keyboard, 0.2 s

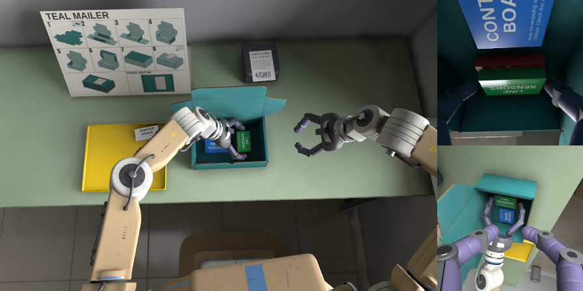R 214 886 298, -48 86 17, 4 21 -98, 25, tips 0 -21 146, 0 21 147. L 74 1074 346, 59 81 2, -4 0 100, 78, tips 0 48 146, 0 -47 146. Base. Camera 1930, 0 96 30, 100 0 0

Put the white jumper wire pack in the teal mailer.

L> a6 r34 s3 x1
